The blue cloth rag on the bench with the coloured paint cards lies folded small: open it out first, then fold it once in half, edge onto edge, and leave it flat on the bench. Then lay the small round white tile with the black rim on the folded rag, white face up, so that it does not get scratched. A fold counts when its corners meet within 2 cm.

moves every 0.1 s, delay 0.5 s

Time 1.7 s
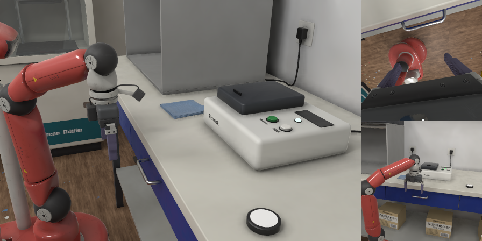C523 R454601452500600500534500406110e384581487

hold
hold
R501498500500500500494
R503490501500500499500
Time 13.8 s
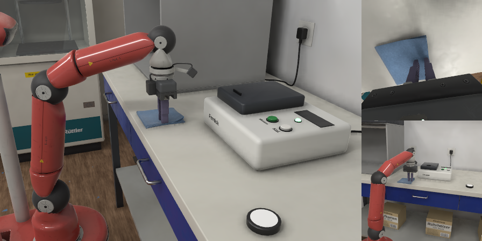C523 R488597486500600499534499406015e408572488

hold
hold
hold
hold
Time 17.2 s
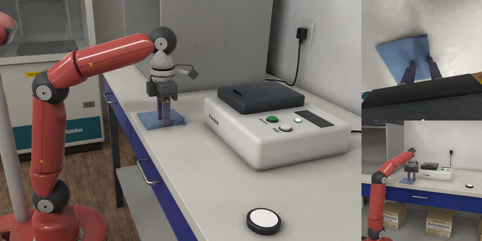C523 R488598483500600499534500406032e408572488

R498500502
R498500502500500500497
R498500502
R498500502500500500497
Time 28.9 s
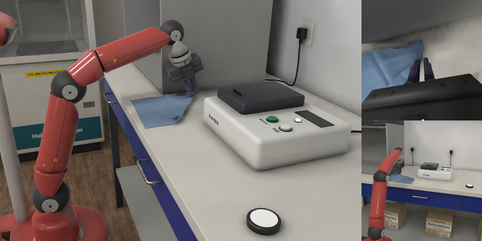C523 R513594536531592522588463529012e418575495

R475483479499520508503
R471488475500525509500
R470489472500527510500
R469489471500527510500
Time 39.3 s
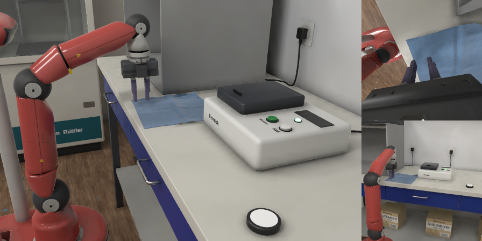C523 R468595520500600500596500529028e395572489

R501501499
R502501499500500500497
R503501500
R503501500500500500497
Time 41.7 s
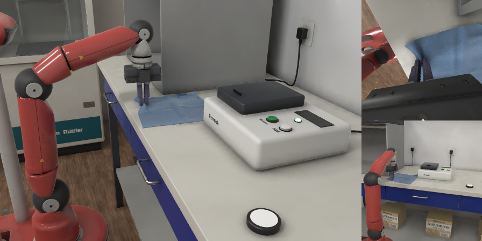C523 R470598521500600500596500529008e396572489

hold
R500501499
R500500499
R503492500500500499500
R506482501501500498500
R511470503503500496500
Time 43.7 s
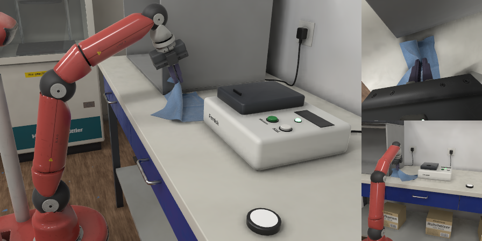C523 R500583531531593522590464525007e412573493

R505502500
R509504502
R513507503
R515508504
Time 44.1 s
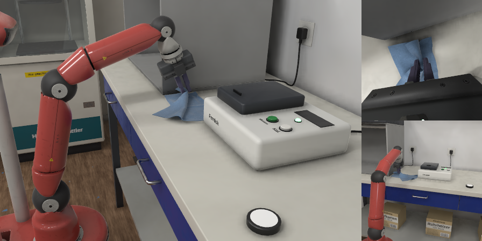C523 R506591532532592522590463525011e412573494

R516506504
R516501504
R514494504
R506482500500501500500
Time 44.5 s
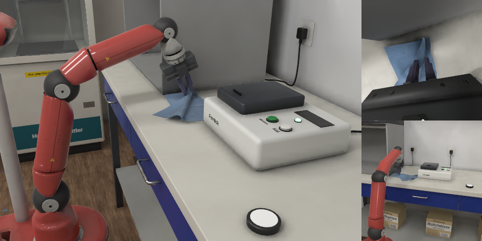C523 R508592533532592522590463525016e415574494

R497474495500504501504
R485475487500511504500
R477483480500519507507
R471487475500524509500
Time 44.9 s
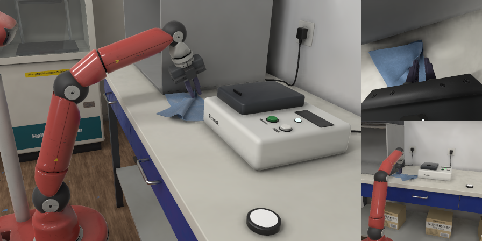C523 R514595535531592522590464525016e421576496

R469490473499526510504
R469491473499526511500
R469492473499526510500
R471496472500526510500
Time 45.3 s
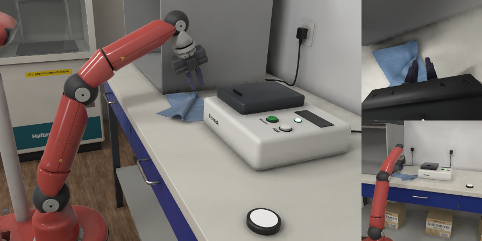C523 R514586534530593520592466518020e426577498

R473500472500526509500
R477504472501526508500
R479505475501524506500
R484505480501518505500
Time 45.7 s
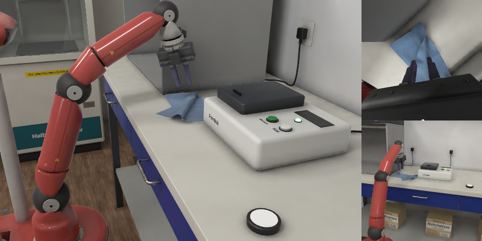C523 R502582524523597509596479484027e421576497

R489504486500513503500
R494502492500507502500
hold
hold
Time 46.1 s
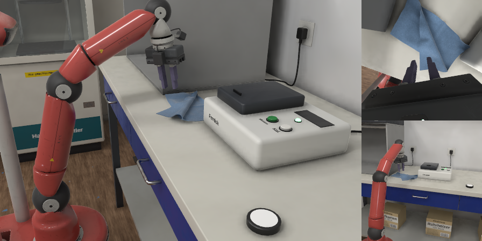C523 R491582513513599503586490449027e415574494

R500499499
hold
hold
R502508497500499501500
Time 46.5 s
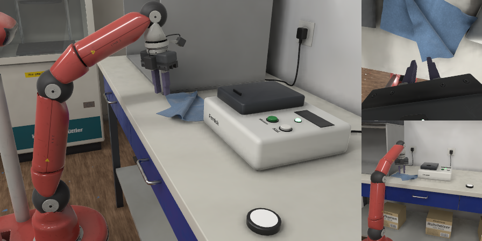C523 R486583507509600502574495433027e410573492

R505516496499498503500
R508524494499497505500
R508526494499496505500
R507523494499497504500
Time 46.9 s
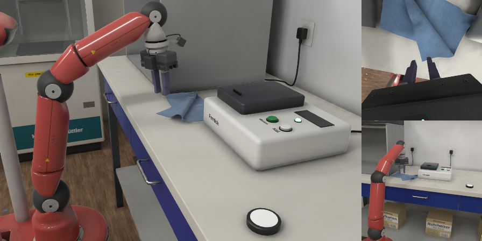C523 R486583507508600502574495433027e410573492

R504516496
R502511498500499501500
R499508499
R499505499500500500500
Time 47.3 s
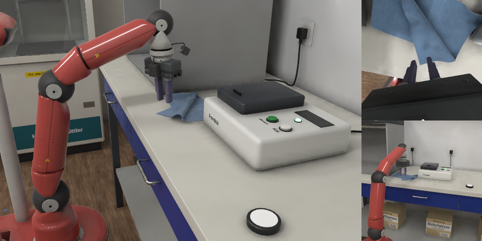C523 R489591505503600501576498435027e411573492

R499502499500500500495
R501501498
R502501498500500500495
R502501497
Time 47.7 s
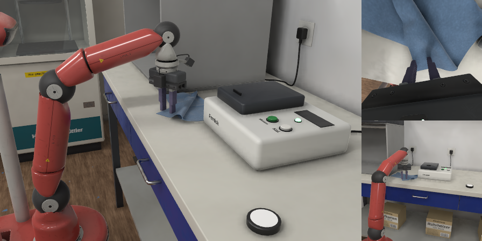C523 R491597504500600500578500438027e412573492

R502501497500500500494
R502501497
R502501497500500500497
R502501497
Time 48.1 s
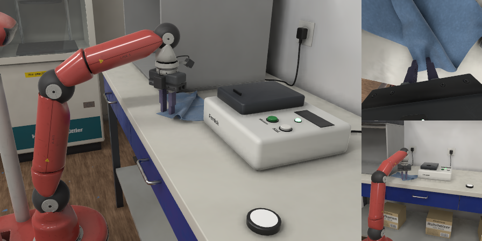C523 R491598504500600500578500438018e411573491

R502501497500500500497
R502501497
R502501497
hold
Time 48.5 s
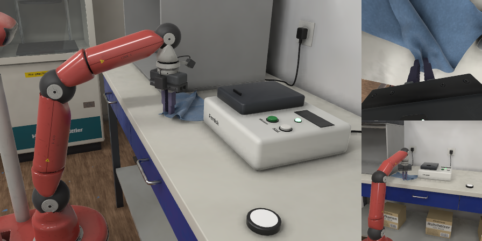C523 R491598504500600500578500438007e412573492

R500501498500501500497
R500501499
hold
R500500499500499500504
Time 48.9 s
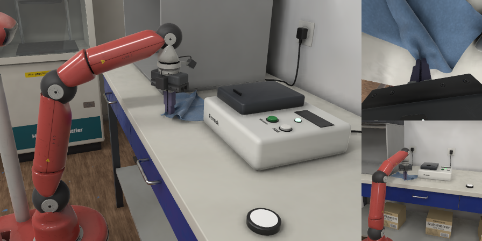C523 R492598503500600500578500438002e413573492

R502493498500496499500
R504484498500492498500
R507475497499488496500
R510471497499484494500
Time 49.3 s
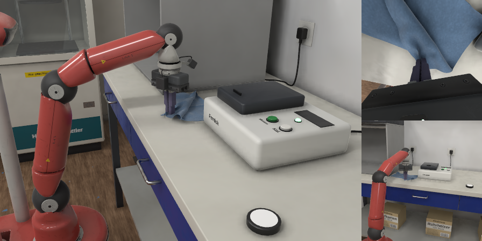C523 R492598503500600500578500437002e413573492

R512475497499483492500
R513482497498483491500
R513486496498484491500
R513488497498484490500
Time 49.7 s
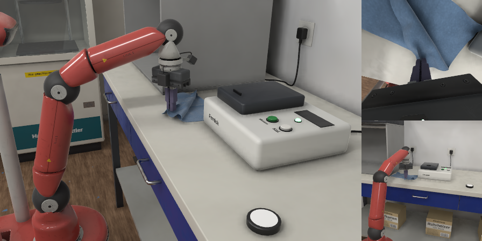C523 R494594502502600500582499443002e415574492

R513490497497484490500
R512492497496484490500
R512495496496484490500
R512497496496484490500
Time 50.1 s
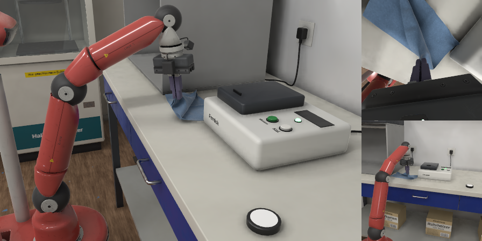C523 R499585501513599499593488464002e419575493

R513500496495484491500
R514503497494484493500
R514505497493483494500
R514508497494484494500
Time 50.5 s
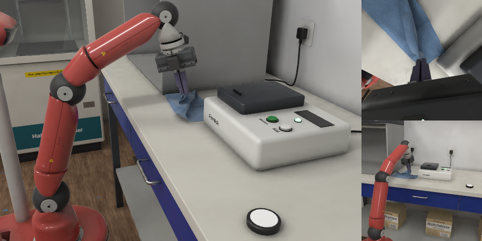C523 R505581500526597499596474487002e419575492

R514513496495488495500
R515517496497492497500
R513517497498495499500
R510514497499498500510
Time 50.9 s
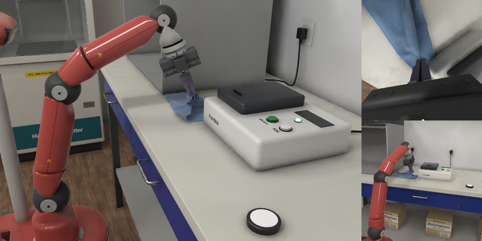C523 R510582499537593500592463512002e416574491

R505508498500500500507
R503503499
R503501500
R505503501500500499503
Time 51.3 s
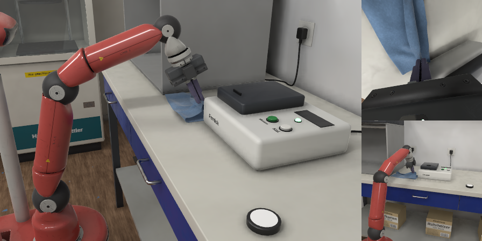C523 R517588498542591500587460529002e414574491

R508505502
R511507504
R515508504
R517506504
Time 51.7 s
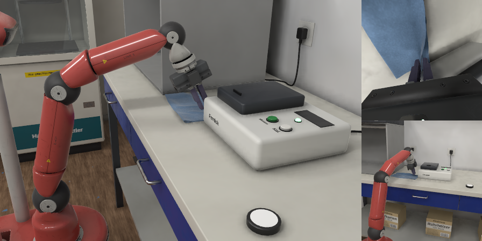C523 R519591498542591500587460529008e415574491

R515496503
R509486503
R499478502501502501500
R489475503503505503506
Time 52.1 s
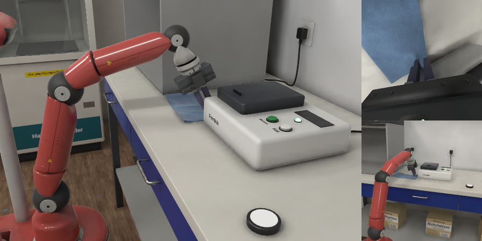C523 R522593499542591500587460530011e418574491

R479480506505509505500
R471486510506513506511
R467490512507515508500
R466490511507515508511
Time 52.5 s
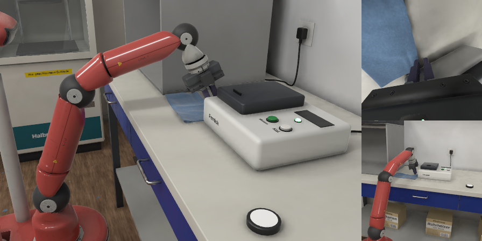C523 R528591501542591500587460529011e425577492

R468491510507515508500
R470492510507514507500
R477494508505511506500
R483495505504507504500
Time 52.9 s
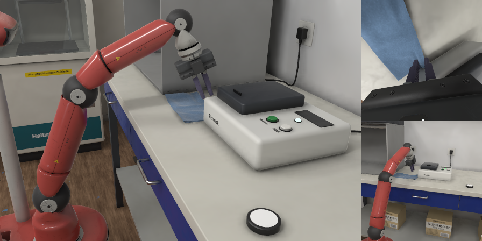C523 R519584504536593501593465514022e427577493

R492497502502504503500
R496499500501501501503
hold
hold
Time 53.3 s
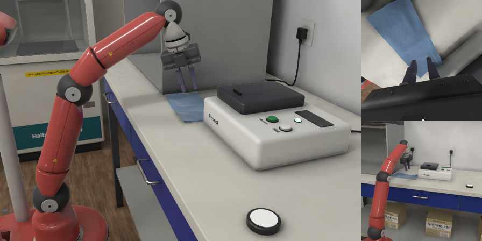C523 R508581508527596503596473493026e423576494

R500499499
hold
hold
hold
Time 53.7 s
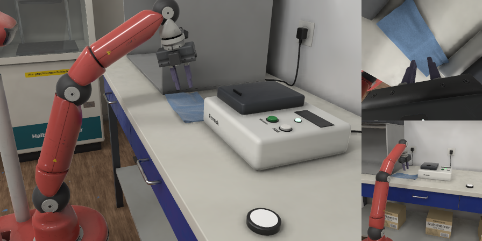C523 R504580510524597505596477486029e422576494

R498498491498498499503
R498497481496495499509
R497494468493492498500
R497492459491489497507
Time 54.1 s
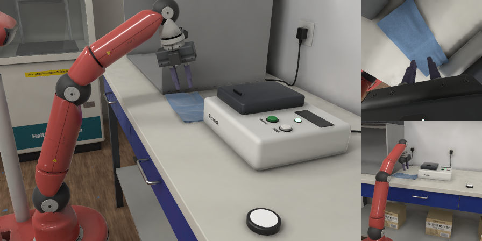C523 R504579510524597505596477486029e422576494

R495491453489487496500
R495491449488486495507
R495491449488486495500
R496491449488486496507
R496492450488486496500
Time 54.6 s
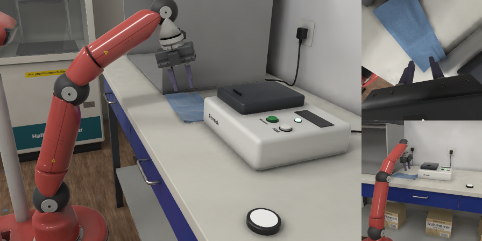C523 R503579503525597501597475494038e421575493

R496492449488486496507
R496492450489487495500
R499494451489487496505
R503497450488489496500
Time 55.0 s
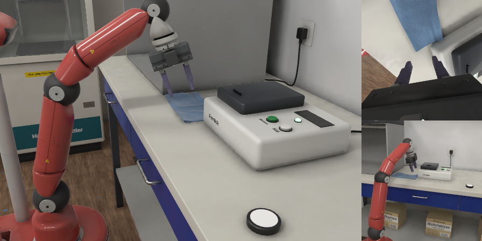C523 R502575486531595492595471514052e415574489

R508500449487492497500
R513505449488496498500
R518510450488498499504
R522513450488500499500
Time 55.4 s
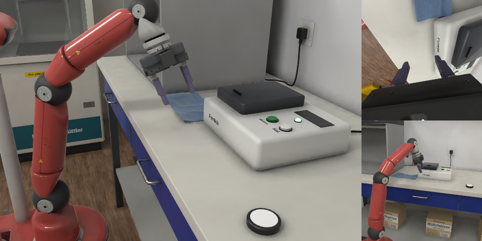C523 R500572463539590483587470540066e410573486

R523513451488501498500
R523513451488501498500
R522513452488500498505
R523513451488500498500
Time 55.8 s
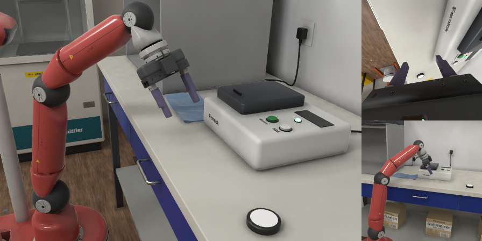C523 R503572442545585473580475555071e411573484

R523513452489500498500
R523513452489501499500
R522512452488501499503
R522512454488500498500
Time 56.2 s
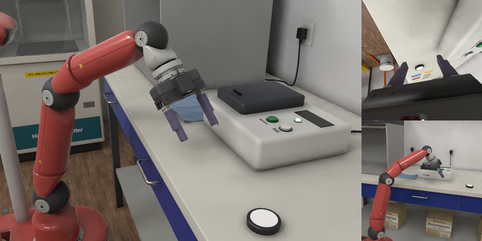C523 R512578422546579460579483558075e418575480

R519511458490500498500
R515508468492500498500
R510505479494500499500
R504501490
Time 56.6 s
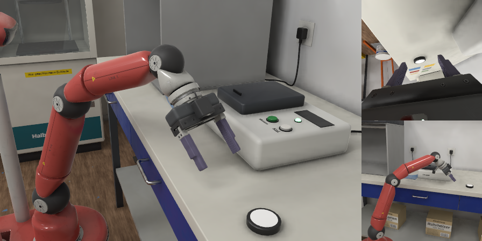C523 R522583402547571448579491560080e428578475

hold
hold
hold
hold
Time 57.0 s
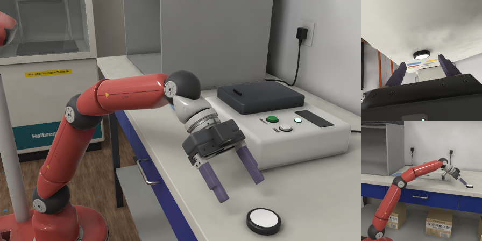C523 R530589384548562438579499561083e436584469

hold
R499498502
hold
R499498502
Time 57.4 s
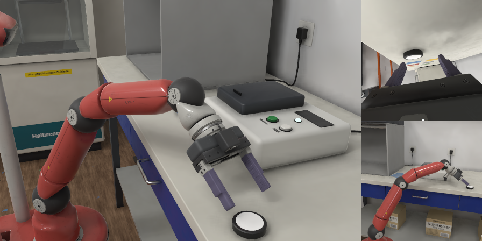C523 R532589382548561437579500561083e438584468

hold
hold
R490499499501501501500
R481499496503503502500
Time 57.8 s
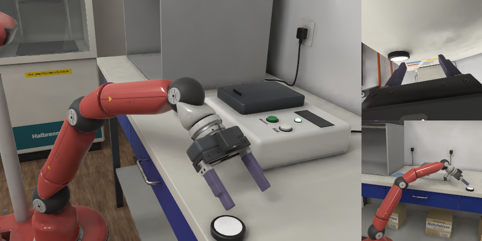C523 R532589382548561437579500561083e438584468

R471499493506504503500
R468500492507505505500
R470499492506504505500
R478499495504503503500
R487500497503502501500
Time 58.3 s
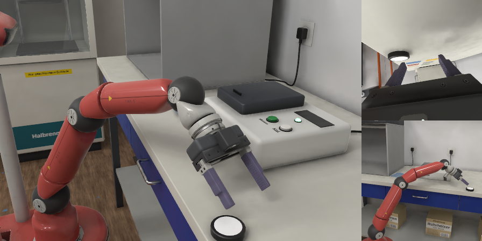C523 R531589382548561437580500561083e437584468

hold
hold
hold
R499498501
